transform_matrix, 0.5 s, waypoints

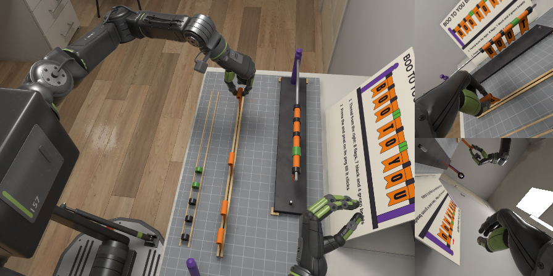R 734 8 238, 83 55 12, -56 79 27, 6, tips 15 36 125, 21 58 125, 4 58 125, -13 58 122, -28 60 109. L 484 405 111, 0 0 -100, -100 -1 0, 2, tips 15 -33 124, 16 -56 125, 7 -43 66, -10 -41 58, -21 -40 52. Base. Camera 561 -283 844, -16 57 -81, 98 17 -7
right matrix: -0.055 -0.557 0.828 0.734 0.285 0.786 0.548 0.008 -0.957 0.266 0.115 0.238; gripper: 0.006; thumb: 0.015 0.036 0.125; index: 0.021 0.058 0.125; middle: 0.004 0.058 0.125; ring: -0.013 0.058 0.122; little: -0.028 0.060 0.109
left matrix: 0.007 -1.000 0.003 0.484 -1.000 -0.007 -0.001 0.405 0.001 -0.003 -1.000 0.111; gripper: 0.002; thumb: 0.015 -0.033 0.124; index: 0.016 -0.056 0.125; middle: 0.007 -0.043 0.066; ring: -0.010 -0.041 0.058; little: -0.021 -0.040 0.052
base: 0.000 0.000 0.000

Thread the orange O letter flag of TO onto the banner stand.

right matrix: -0.056 -0.557 0.828 0.734 0.285 0.786 0.548 0.007 -0.957 0.266 0.115 0.238; gripper: 0.007; index: 0.021 0.058 0.126; little: -0.027 0.060 0.109
left matrix: 0.001 -1.000 0.000 0.536 -1.000 -0.001 -0.005 0.343 0.005 0.000 -1.000 0.131; gripper: 0.000; thumb: 0.016 -0.044 0.121; index: 0.017 -0.046 0.121; middle: 0.007 -0.045 0.063; ring: -0.010 -0.041 0.057; little: -0.021 -0.042 0.050
